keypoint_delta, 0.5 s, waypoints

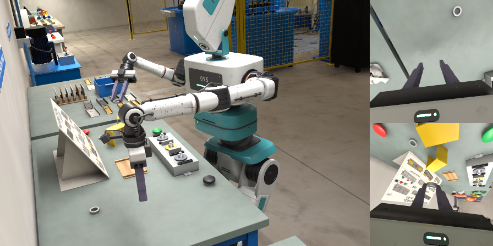R -379 550 1766, -22 58 -78, 96 0 -27, 32. L -185 629 1026, 0 100 0, -19 0 98, 56. Base. Camera 1606, -3 37 93, 100 8 0

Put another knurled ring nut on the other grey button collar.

R499500499511501497491501503 L501500499499500500499500500 B516498376
